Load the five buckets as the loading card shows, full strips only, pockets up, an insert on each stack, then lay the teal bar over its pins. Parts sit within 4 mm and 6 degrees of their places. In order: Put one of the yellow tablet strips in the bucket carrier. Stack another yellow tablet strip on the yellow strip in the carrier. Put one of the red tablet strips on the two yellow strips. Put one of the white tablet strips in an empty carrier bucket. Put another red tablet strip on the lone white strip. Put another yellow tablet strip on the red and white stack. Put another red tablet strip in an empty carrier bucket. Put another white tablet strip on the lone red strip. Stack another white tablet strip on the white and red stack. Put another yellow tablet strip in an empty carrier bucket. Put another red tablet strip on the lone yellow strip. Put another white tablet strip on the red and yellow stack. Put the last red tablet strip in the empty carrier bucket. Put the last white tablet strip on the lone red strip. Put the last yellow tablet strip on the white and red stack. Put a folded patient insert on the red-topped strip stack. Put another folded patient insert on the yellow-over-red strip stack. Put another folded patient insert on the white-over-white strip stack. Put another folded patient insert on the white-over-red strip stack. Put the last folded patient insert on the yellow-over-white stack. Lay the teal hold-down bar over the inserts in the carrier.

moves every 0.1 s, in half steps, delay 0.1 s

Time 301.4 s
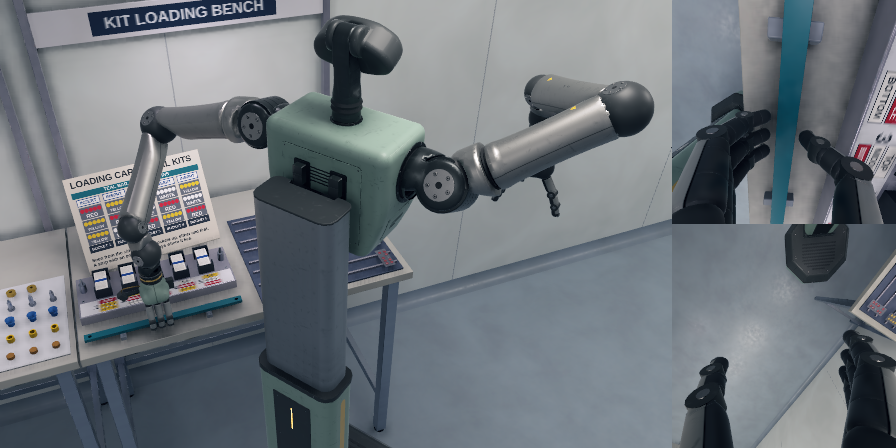C537 R623728576500600500417500556126t500425645i523574647m500574647r477574647e631629507 L380822566500600500463500593031t500526645i523477647m500477646r477478647e387700621

Lt500496500i500505500m500505500r500505500
Lt500496500i500505500m500505500r500505500
Lt500496500i500505500m500505500r500505500
Lt500496500i500505500m500505500r500505500
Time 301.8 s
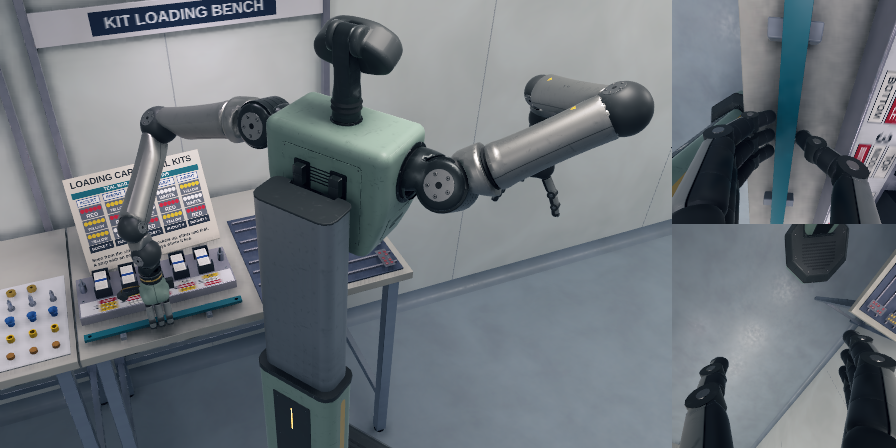C537 R623728576500600500417500556126t500425645i523574647m500574647r477574647e631629507 L380822566500600500463500593021t500522645i523483647m500483647r477483647e387700621

Lt500500501i500501500m500501500r500501500
Lt500489496i500505498m500505498r500506498
Lt500478490i500511495m500510495r500511495
Lt500470484i500515493m500515493r500516493
Lt500472485
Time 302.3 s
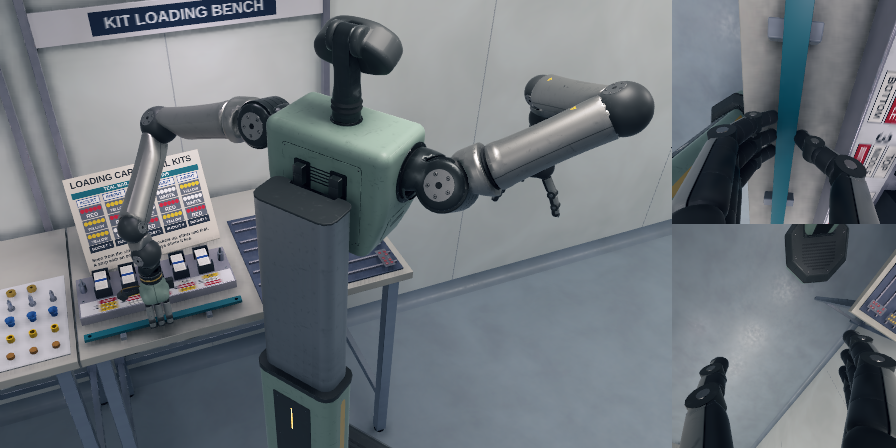C537 R623728576500600500417500556126t500425645i523574647m500574647r477574647e631630507 L380822566500600500463500593017t500520644i523485646m500485646r477485647e387700621

L501496498t500472486i500515494m500515495
L501482496i500516494m500515494r500516493
L501464496
L501444498
